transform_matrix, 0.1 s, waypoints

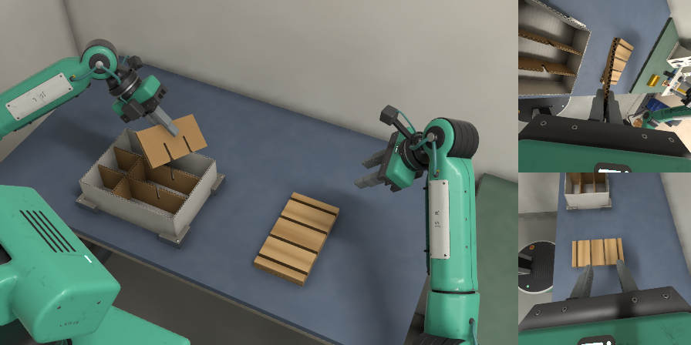R 671 -244 1126, 6 63 -77, 99 4 12, 40. L 632 175 1105, 6 -65 -76, 19 -74 64, 5. Base. Camera -119 -377 2013, 60 27 -75, 41 -91 0
right matrix: -0.111 0.992 0.065 0.671 0.773 0.045 0.633 -0.244 0.625 0.120 -0.771 1.126; gripper: 0.040
left matrix: 0.980 0.189 0.057 0.632 0.181 -0.742 -0.646 0.175 -0.080 0.643 -0.761 1.105; gripper: 0.005
base: 0.000 0.000 0.000

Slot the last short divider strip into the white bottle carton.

right matrix: -0.108 0.992 0.064 0.673 0.778 0.045 0.627 -0.248 0.619 0.117 -0.776 1.125
left matrix: 0.983 0.107 0.152 0.632 0.168 -0.860 -0.481 0.183 0.079 0.498 -0.863 1.091; gripper: 0.000
